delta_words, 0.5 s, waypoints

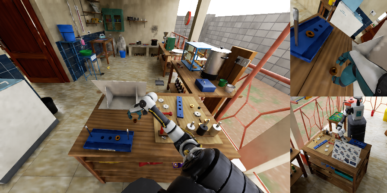R -57 581 476, 0 100 0, -99 0 17, 44, tips 15 18 124, 23 77 125, 6 77 125, -10 40 66, -22 39 60. Base. Head -40 36. Camera 1432, 2 62 79, 100 -3 0

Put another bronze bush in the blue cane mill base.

R left 1 down 24 tipaway 0 close 1t500499500i500500500m500499500r500500500l500500500 B500500500
